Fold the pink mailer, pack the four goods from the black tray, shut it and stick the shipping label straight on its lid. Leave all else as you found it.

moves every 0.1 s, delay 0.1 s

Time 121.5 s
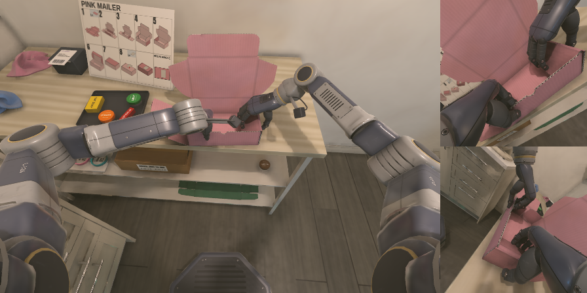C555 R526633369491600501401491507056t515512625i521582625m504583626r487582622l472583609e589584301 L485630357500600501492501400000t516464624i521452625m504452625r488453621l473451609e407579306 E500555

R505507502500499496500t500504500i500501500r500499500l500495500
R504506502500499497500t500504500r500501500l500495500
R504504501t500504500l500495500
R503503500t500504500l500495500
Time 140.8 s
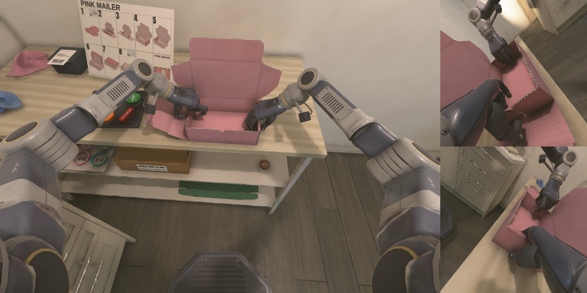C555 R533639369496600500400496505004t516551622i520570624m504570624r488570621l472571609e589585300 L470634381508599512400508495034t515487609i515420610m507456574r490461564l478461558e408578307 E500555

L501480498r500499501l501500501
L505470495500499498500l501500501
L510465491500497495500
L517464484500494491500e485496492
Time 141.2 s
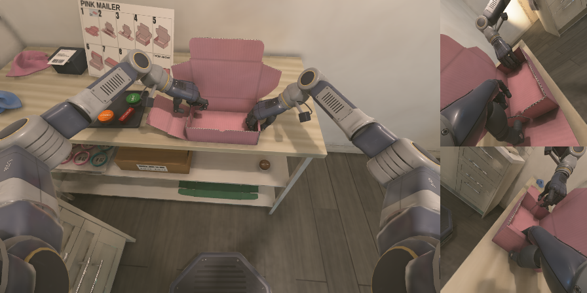C555 R533639369496600500400496505004t516551622i520570624m504570624r488570621l472571609e589585300 L472624380510599513401511494034t515487609i515420610m507456574r491460566l479461559e406575306 E500555

Rt501520490m500495498 L523465478499492488500e483499489
L526465476499491487500e485502488
L525468478499492488500e489503490
L515481486499496492500e495503495
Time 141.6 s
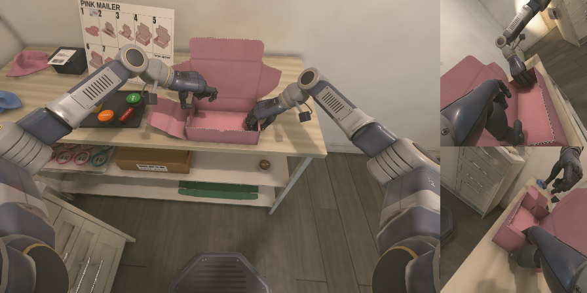C555 R533639369496600500400496505004t515551622i520569624m504570624r487570621l472570609e589585300 L482609371525596514405527482034t515487609i515420610m507456574r491460566l479461559e398574302 E500555

hold
L500500499500500499500
hold
L500499499
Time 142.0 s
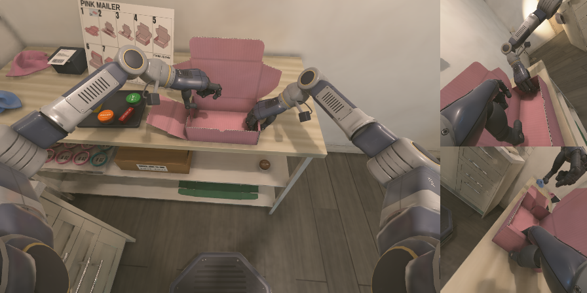C555 R533639369496600500400496505004t515551622i520570624m503570624r487570621l472570609e589585300 L485606369529595514407531480034t515487609i515420610m507456574r491460566l479461559e397575300 E500555

L500499499
hold
hold
R501499498
Rt501519490i500485496r501495499
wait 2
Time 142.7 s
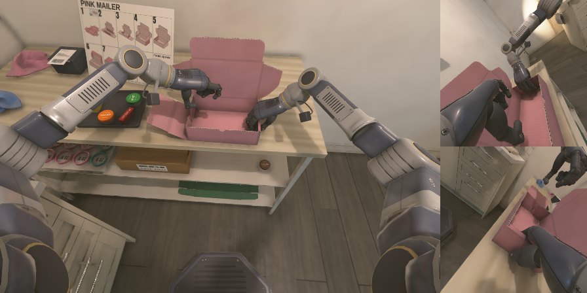C555 R533639369496600500400496505004t515551622i520570624m503570624r488569621l472570609e589585300 L485606369529595514407531480034t515487609i515420610m507456574r491460566l479461559e397575300 E500555

hold
Le507514500
Le513527498
Le517530498
Le519528498
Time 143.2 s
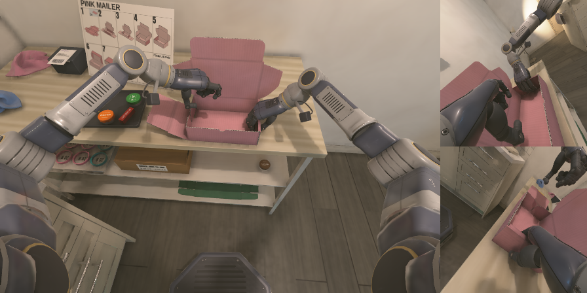C555 R533639369496600500400496505004t515551622i520569624m503570624r488569621l472570609e589585300 L485606369529595514407532480034t515487609i515420610m507456574r491460566l479461559e399581299 E500555

Le520526499
Le522524499
Le523522499
Le524520499
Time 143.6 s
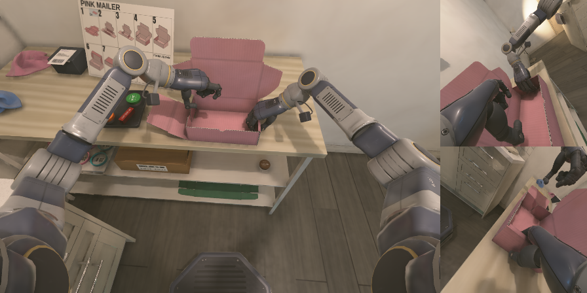C555 R533639369496600500400496505004t515551622i520569624m503570624r488569621l472570609e589585300 L485606369529595514407532480034t515487609i515420610m507456574r491460566l479461559e407593298 E500555

Le526518500
Le526516500
Le526514500
hold
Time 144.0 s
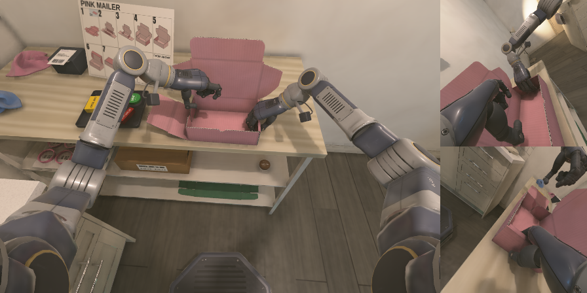C555 R533639369496600500400496505004t515551622i520569624m503570624r488569621l472570609e589585300 L485606369529595514407532480034t515487609i515420610m507456574r491460566l479461559e418601297 E500555

hold
hold
L516501494506500496500
Rt500519491m501494498r500495498 L533503489511500491500
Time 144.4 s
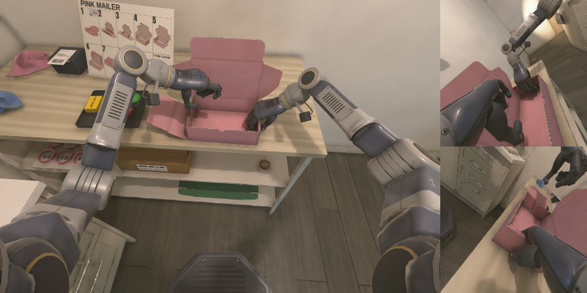C555 R533639369496600500400496505004t515551622i520569624m503570624r488569621l472570609e589585300 L485606369529595514407531480034t515487609i515420610m507456574r491460566l479461559e422603297 E500555

L539506486512500489500
L538506487512500488500
L538507487513500488500
Rt500520490l500499500 L537507486513500489500
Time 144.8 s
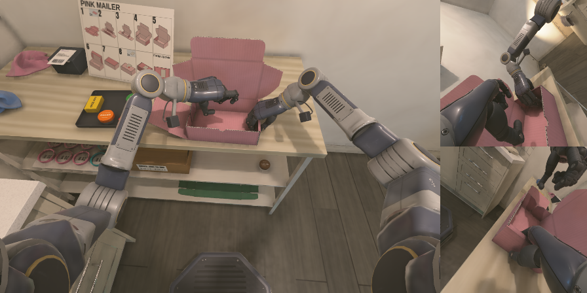C555 R533639369496600500400496505004t515551623i520569624m504570624r488569621l472570609e589585300 L501608365543586529413548487034t515487609i515420610m507456574r491460566l479461559e428613288 E500555

R499499499500500500500 L538506486513501489500
L538506487512501489500
L535507491508500492500
L530507495504500496500
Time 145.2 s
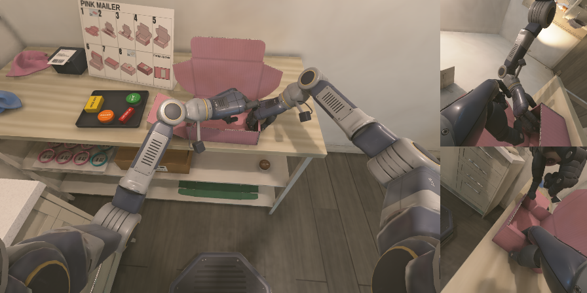C555 R533639369496600500400496505004t515551623i520569624m504569624r488569621l472569609e589585300 L520611360557569545423564499034t515487609i515420610m507456574r491460566l479461559e436621277 E500555

L527506499502500498500
L525506501
L525506500
L523506500
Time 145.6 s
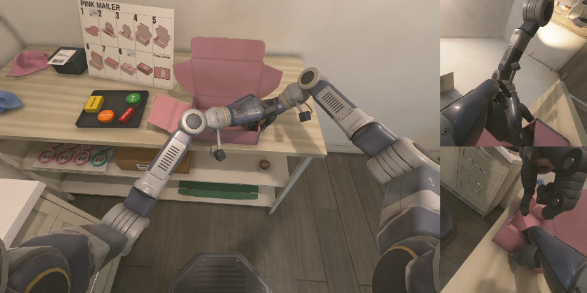C555 R533639369496600500400496505004t515551623i520569624m504569624r488569621l472569609e588585300 L531613360558566546425566500034t515487609i515420610m507456574r491460566l479461559e439620279 E500555

L513503499
hold
L499499499
hold
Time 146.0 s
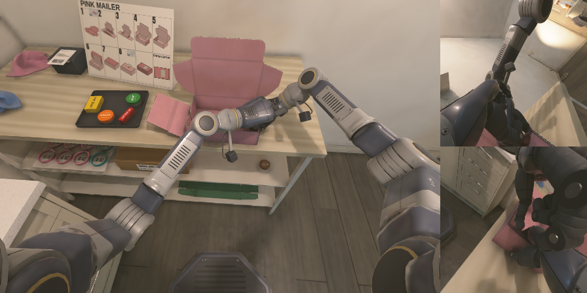C555 R533639369496600500400496505004t515551623i520569624m504569624r488569621l472569609e588585300 L537615360559566546425566500034t515487609i515420610m507456574r491460566l479461559e441619281 E500555

Rt500517492i501487497
Rt500513494i501490498m500497499r500497499l500501500
Rt500511495i501492498m500498499
Rt499509496i500493498r500498499
Rt499507497i500494499m500499500
Ri500495499r500499500
Rt499506498
Rt499505498i500495499r501500500 L499500498500501500500
Ri500496499r500499500 L499504499500505500500
Rm500499500 L498507499500509500500
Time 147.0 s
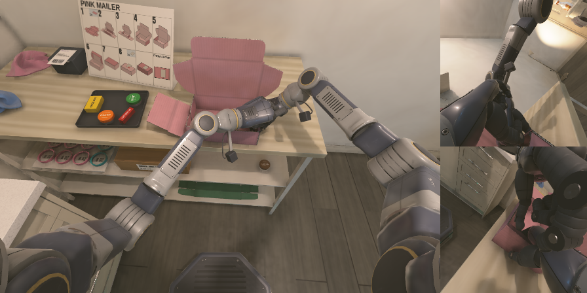C555 R533639369496600500400496505005t515550623i522570625m504570624r488569621l472570609e589585300 L538615360559566546425566501034t515487609i515420610m507456574r491460566l479461559e441619281 E500555

L498507499500507499500
L499506499
Rt499505498 L500506499500501500500
L500507499
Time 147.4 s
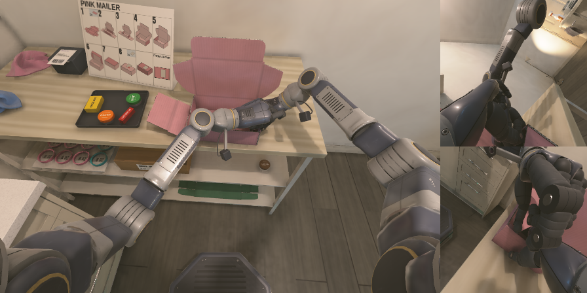C555 R533639369496600500400496505006t515549623i522570625m504570624r487569621l472570609e589585300 L537618360563566541426567507033t515486609i515420610m507456574r491460566l479461559e442618283 E500555

L500509499
L501510499
Rt500505498 L501512500t502504502
L501513500t502506502
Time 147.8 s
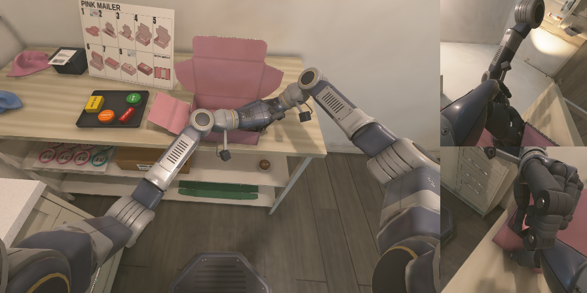C555 R533639370496600500400496505006t515549623i522570625m504570624r487569621l472570609e589585301 L537619360563566541425566508029t514482608i515420610m507456574r491460566l479461559e442618283 E500555

L501513500t502509503
Ri500497500 L502513500t503512503
Rm500501501 Lt503514504
Lt504516504
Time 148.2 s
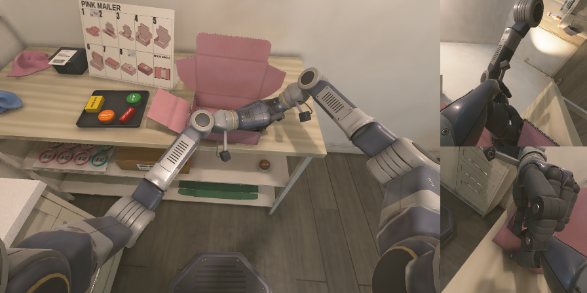C555 R533639370496600500400496505006t515548624i522570625m504570624r487569621l472570609e589585301 L537620361563566541425566508026t514479607i515420610m507456574r491460566l479461559e442619283 E500555

Rm500501500l500499500 Lt504518504
Lt505519503
Lt505519503
Rt501506498 Lt505519502
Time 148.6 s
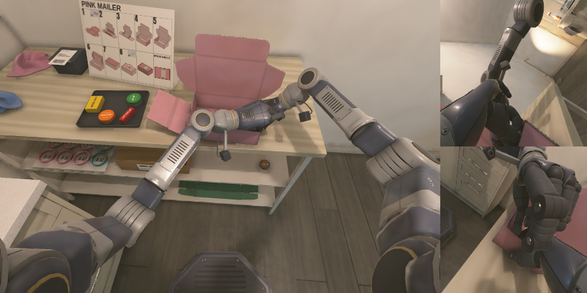C555 R533639370496600500400496505007t514548623i522570625m504571625r487569621l472570609e588585301 L537619361562566541425566508029t514482609i515420610m507456574r491460566l479461559e442618284 E500555

Lt506518502
Rt502506498 Lt506518501
Rt502507498
Rt501502499i500499499 L501508499t507517500
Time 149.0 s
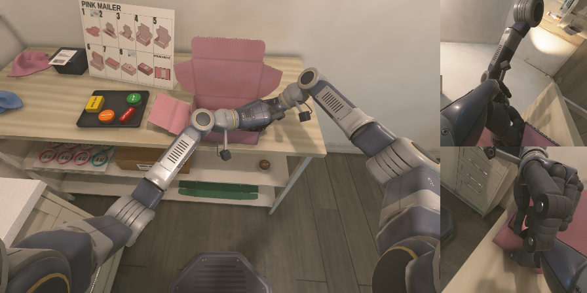C555 R533639370496600500400496505007t514549623i522570625m504571624r487569621l472569609e588585302 L537619361562567541425565508032t514485610i515420610m507456574r491460566l479461559e442618284 E500555

Rt500499500i500501500r500501500 L500497498t507516500
Rt500497500i500502500m500502500r500502500l500502500 L494488498t507514499
Rt499496500i500503500m500504500r500503500l500504500 L483481497t505507499
Rt499495500i500502500m500504500r500504500l500505500 L469478496t501502498
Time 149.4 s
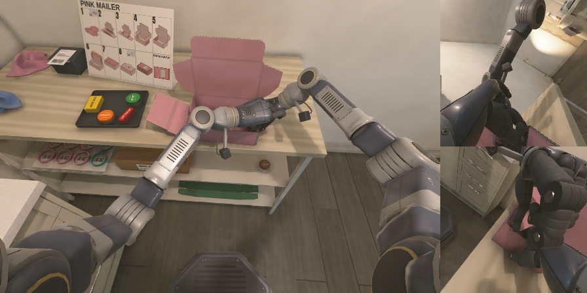C555 R532639369496600500400496505009t515548623i522573625m504572624r487570621l472570609e588585300 L536616360562567540425565508042t520495611i515420610m507456574r491460566l479461559e441618283 E500555

Rt500483501i500509500m500510500r500509500l500509500 L459481496t496491500
Rt501473501i499516500m500517500r500517500l500516500 L453487501498499501500t495489500e482500496
Rt501467501i499521500m500521501r500520500l500519498 L451490507495497504500t495491500
Rt500473500i499514500m500515501r500514500l500512498 L451493511492496506500
